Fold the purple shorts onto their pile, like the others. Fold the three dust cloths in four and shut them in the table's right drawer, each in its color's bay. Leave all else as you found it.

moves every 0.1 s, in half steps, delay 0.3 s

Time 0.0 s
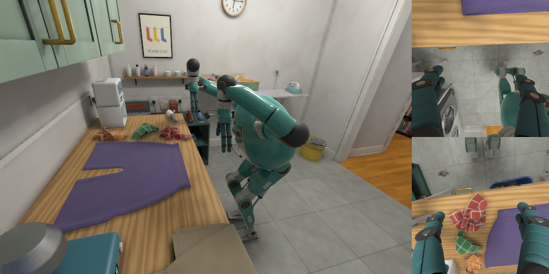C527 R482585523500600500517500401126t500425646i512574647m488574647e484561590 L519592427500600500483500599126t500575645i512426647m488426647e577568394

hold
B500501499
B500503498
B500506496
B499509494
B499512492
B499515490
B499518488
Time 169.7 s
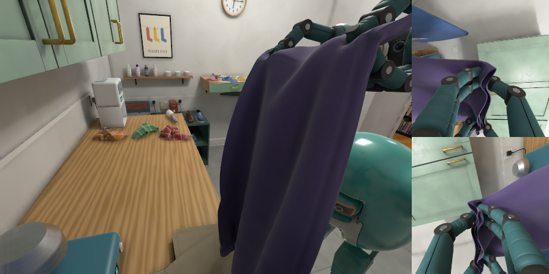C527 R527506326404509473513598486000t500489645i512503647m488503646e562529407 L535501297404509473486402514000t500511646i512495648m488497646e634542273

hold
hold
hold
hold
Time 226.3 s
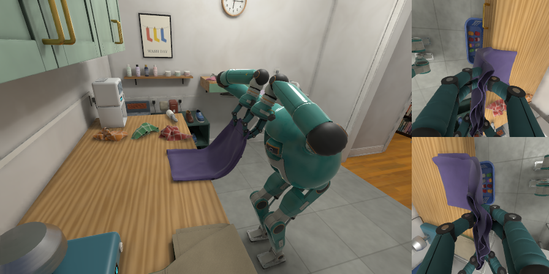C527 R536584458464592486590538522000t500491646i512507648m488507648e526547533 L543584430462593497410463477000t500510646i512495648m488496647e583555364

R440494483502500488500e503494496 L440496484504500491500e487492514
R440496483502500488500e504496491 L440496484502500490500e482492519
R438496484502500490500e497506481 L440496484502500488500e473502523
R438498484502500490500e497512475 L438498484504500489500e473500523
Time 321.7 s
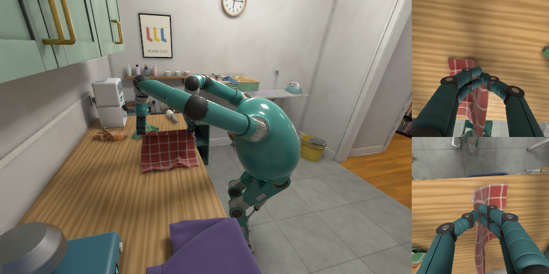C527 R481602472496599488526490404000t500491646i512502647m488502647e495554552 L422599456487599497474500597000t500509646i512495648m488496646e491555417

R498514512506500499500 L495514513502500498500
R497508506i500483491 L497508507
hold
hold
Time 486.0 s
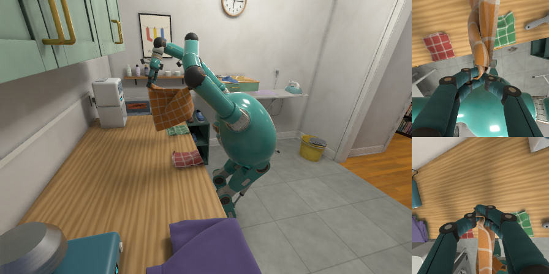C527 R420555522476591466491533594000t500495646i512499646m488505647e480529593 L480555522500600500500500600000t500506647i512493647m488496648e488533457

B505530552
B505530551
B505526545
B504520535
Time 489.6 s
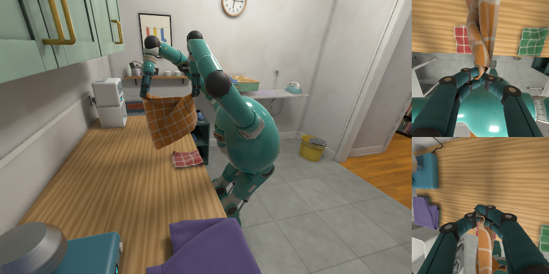C527 R428555466485591461468533589000t500495646i512499646m488505647e469529551 L487555481500600500475500597000t500505646i512493647m488496648e510533420

hold
hold
hold
hold
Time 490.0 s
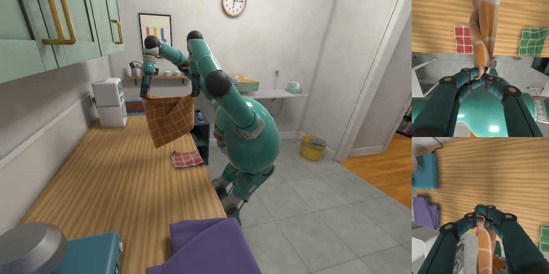C527 R428555466485591461468533589000t500495646i512499646m488505647e469529551 L487555481500600500475500597000t500505646i512493647m488496648e510533420

hold
hold
hold
hold
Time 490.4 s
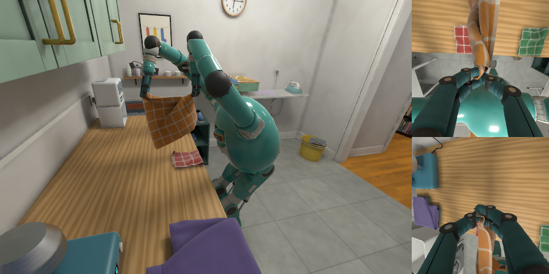C527 R428555466485591461468533589000t500495646i512499646m488505647e469529551 L487555481500600500475500597000t500505646i512493647m488496648e510533420

hold
hold
hold
hold
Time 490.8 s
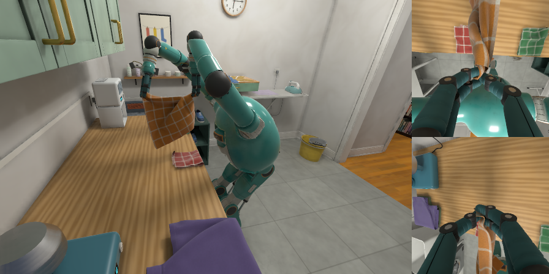C527 R428555466485591461468533589000t500495646i512499646m488505647e469529551 L487555481500600500475500597000t500505646i512493647m488496648e510533420

hold
hold
hold
hold
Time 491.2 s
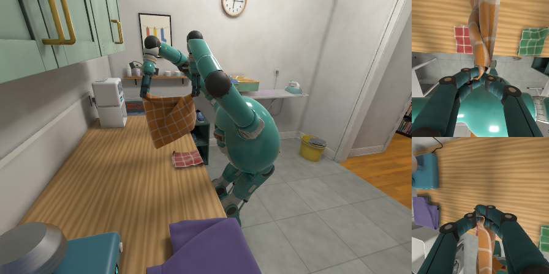C527 R428555466485591461468533589000t500495646i512499646m488505647e469529551 L487555481500600500475500597000t500505646i512493647m488496648e510533420

hold
hold
hold
hold
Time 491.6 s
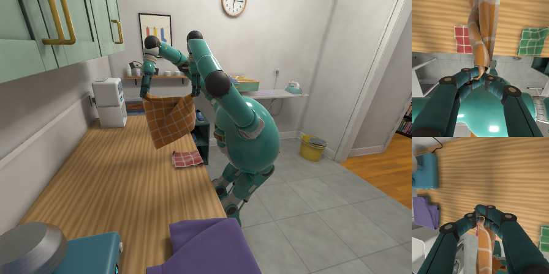C527 R428555466485591461468533589000t500495646i512499646m488505647e469529551 L487555481500600500475500597000t500505646i512493647m488496648e510533420

hold
hold
hold
hold
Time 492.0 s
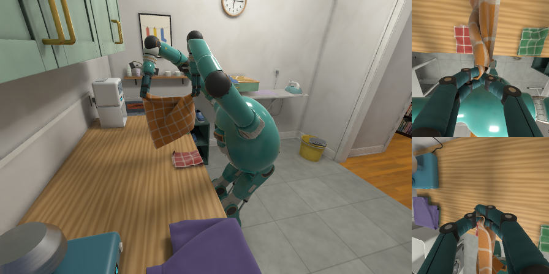C527 R428555466485591461468533589000t500495646i512499646m488505647e469529551 L487555481500600500475500597000t500505646i512493647m488496648e510533420

hold
R500500502 L498504502500500502500
R499500504500500502500 L495508505499500504500
R499500504499500504500e492504509 L495512507499500506500
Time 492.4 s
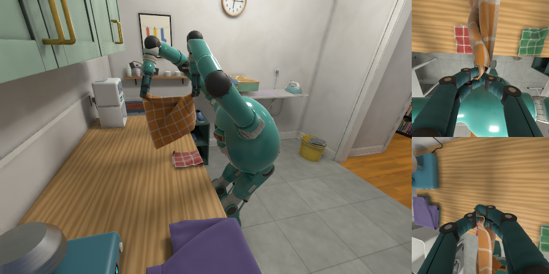C527 R428555466485591461468533589000t500495646i512499646m488505647e469529551 L487555481500600500475500597000t500505646i512493647m488496648e510533420

R499498506501500504500e490506508 L492516509499502508500
R497500507501502504500e494504509 L490518510498502510500
R497498506499502506500e496500511 L490520512498502512500
R497498507500500508500e495500513 L485524513497500514500
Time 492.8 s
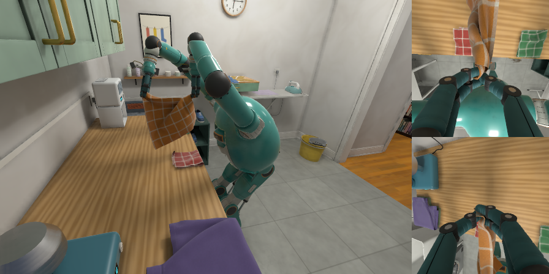C527 R428555466484590461467533589000t500495646i512499646m488505647e468529552 L486557482497600499475500597000t500505646i512493647m488496648e510533420

R498496510500500508500e495500513 L485526513497500514500
R496498509501502506500e495502513 L483528513497502514500
R496498509500502508500e497500514 L479530512499502516500
R496496509500502510500e497498516 L477532512499502518500
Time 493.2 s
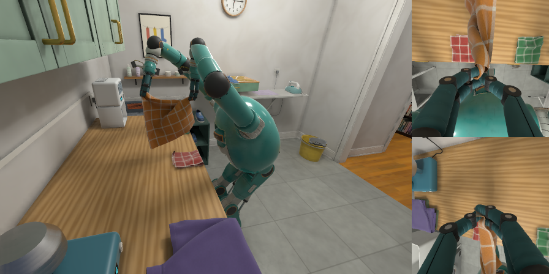C527 R427555468479590461466530589000t500495646i512499646m488505647e467530554 L482562485487599497476500597000t500505646i512493647m488496648e509533420

R496494509500502510500e497500516 L477534512496502520500
R496494511500500510500e497500514 L477534512496502520500
R496496511500502510500e497500516 L476536508496502522500
R496494511500502510500e497500514 L473536505496502522500
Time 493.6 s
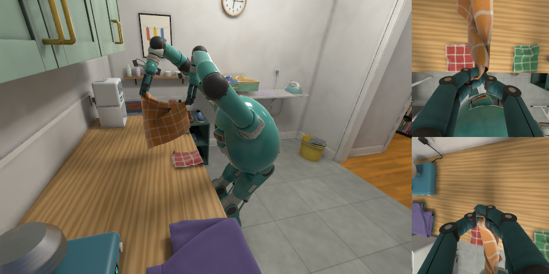C527 R426554470472588462466528590000t500495646i512499646m488505647e466530558 L478569487475597496478499597000t500505646i512493647m488496648e508535420

R496494511502502511500e497500514 L469538504496502522500
R494494511502502513500e497502514 L465540503496502524500
R494492511500502512500e497500514 L463540501496502524500
R494494511500502512500e497502514 L463542501497504524500
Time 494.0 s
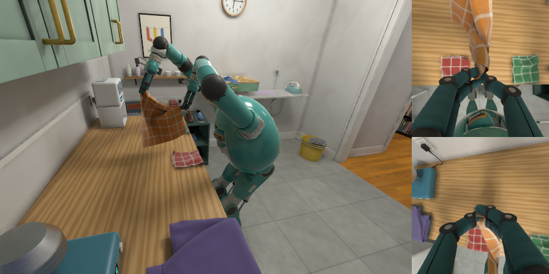C527 R425553473465586462465525590000t500495646i512499646m488505647e465530561 L471577489460591493480499598000t500505646i512493647m488496648e507536420

R494492511502502513500e498502512 L461540501497504524500
R494492511502502513500e498502512 L460538496496502524500
R496492509500502512500e498502512 L460534494496502524500
R496492509500502512500e496502509 L460532494496502522500
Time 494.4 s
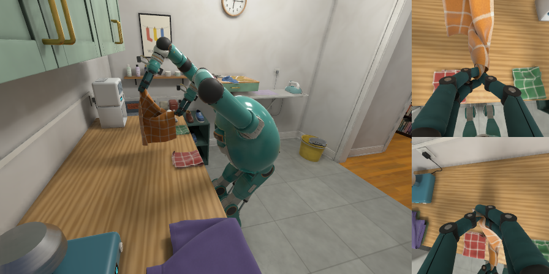C527 R424551475457582463464522591000t500495646i512499646m488505647e465530564 L463585489444582492482498598000t500505646i512493647m488496648e504539420

R494492509502502511500e497502507 L461530493496502522500
R495490507500502510500e497502507 L461526493496502524500
R495492507500502510500e497504507 L461526491496502522500
R495490507502502511500e497504506 L463524491496504520500
